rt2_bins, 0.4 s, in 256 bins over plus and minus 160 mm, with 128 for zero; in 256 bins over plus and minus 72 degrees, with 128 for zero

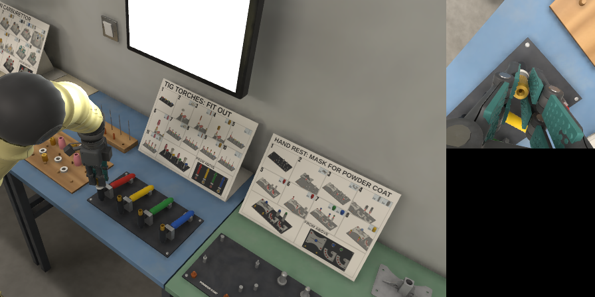R 563 -248 116, 0 0 -100, 87 50 0, 14. Base. Camera 21 -1010 1026, 66 39 -64, 57 -81 10

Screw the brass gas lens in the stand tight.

0 128 128 128 128 128 91 254 128 128 128
